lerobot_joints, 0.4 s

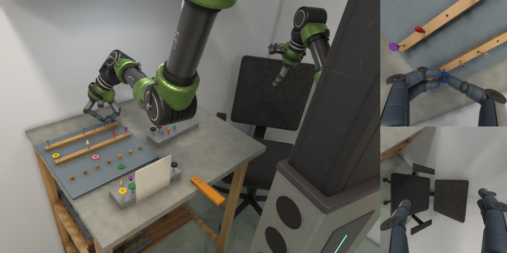R joints 15 -16 141 3 -115 4, 430 -311 260, 73 -20 -65, 61 -23 76, 126, tips 0 -75 146, 12 74 147, -12 74 147. L joints 4 13 78 -38 -75 -109, 567 324 52, 1 1 -100, 34 94 1, 10, tips 0 14 128, 12 -12 131, -12 -12 131. Torso joints 784. Base. Camera -324 471 629, 72 -42 -55, -45 -89 9
{"right_j1.pos": 15.4, "right_j2.pos": -16.0, "right_j3.pos": 140.8, "right_j4.pos": 2.8, "right_j5.pos": -115.3, "right_j6.pos": 3.7, "right_grip.pos": 100, "right_thumb_x.pos": 0.0, "right_thumb_y.pos": -74.9, "right_thumb_z.pos": 145.6, "right_index_x.pos": 11.5, "right_index_y.pos": 73.7, "right_index_z.pos": 146.7, "right_middle_x.pos": -11.5, "right_middle_y.pos": 73.7, "right_middle_z.pos": 146.7, "left_j1.pos": 4.4, "left_j2.pos": 12.7, "left_j3.pos": 78.0, "left_j4.pos": -37.6, "left_j5.pos": -74.9, "left_j6.pos": -109.3, "left_grip.pos": 8, "left_thumb_x.pos": 0.0, "left_thumb_y.pos": 14.3, "left_thumb_z.pos": 127.5, "left_index_x.pos": 11.5, "left_index_y.pos": -12.4, "left_index_z.pos": 130.8, "left_middle_x.pos": -11.5, "left_middle_y.pos": -12.5, "left_middle_z.pos": 130.6, "t1.pos": 784.1, "forward.pos": 0.0, "left.pos": 0.0, "turn_left.pos": 0.0}

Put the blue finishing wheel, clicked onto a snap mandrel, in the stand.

{"right_j1.pos": 15.5, "right_j2.pos": -16.0, "right_j3.pos": 140.9, "right_j4.pos": 2.8, "right_j5.pos": -115.3, "right_j6.pos": 3.6, "right_grip.pos": 100, "right_thumb_x.pos": 0.0, "right_thumb_y.pos": -74.8, "right_thumb_z.pos": 145.6, "right_index_x.pos": 11.5, "right_index_y.pos": 73.6, "right_index_z.pos": 146.8, "right_middle_x.pos": -11.5, "right_middle_y.pos": 73.6, "right_middle_z.pos": 146.8, "left_j1.pos": 3.6, "left_j2.pos": 11.9, "left_j3.pos": 84.8, "left_j4.pos": -36.9, "left_j5.pos": -80.2, "left_j6.pos": -112.4, "left_grip.pos": 0, "left_thumb_x.pos": 0.0, "left_thumb_y.pos": 1.3, "left_thumb_z.pos": 119.5, "left_index_x.pos": 11.5, "left_index_y.pos": -0.4, "left_index_z.pos": 123.9, "left_middle_x.pos": -11.5, "left_middle_y.pos": -0.5, "left_middle_z.pos": 123.7, "t1.pos": 784.0, "forward.pos": 0.1, "left.pos": 0.0, "turn_left.pos": 0.0}
